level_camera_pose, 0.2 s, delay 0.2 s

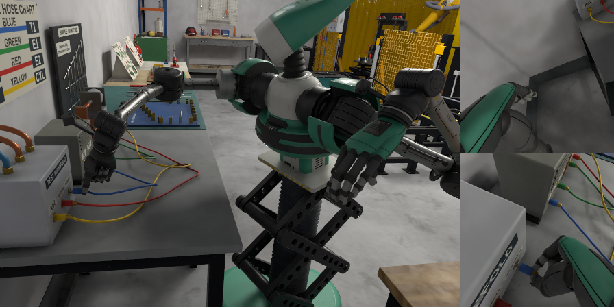R -379 465 836, -31 88 -37, -21 32 93, 0, tips 12 37 124, 16 57 125, 6 45 63, -10 43 56, -22 42 51. L 250 288 577, 0 100 0, 85 0 53, 96, tips 15 12 123, 21 -106 124, 4 -106 125, -13 -107 122, -28 -104 102. Base. Camera 520, 2 38 93, 100 -5 0
R405616459469588463479532593000t500500500i500500500m500500500r500500500l500500500 L563572394500600500585500553096t500500500i500500500m500500500r500500500l500500500 B500500500

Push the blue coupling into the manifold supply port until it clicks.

R402616459468587463479532592000t506526489i505475489m500499500l501500500 L562572394500600500585500553096
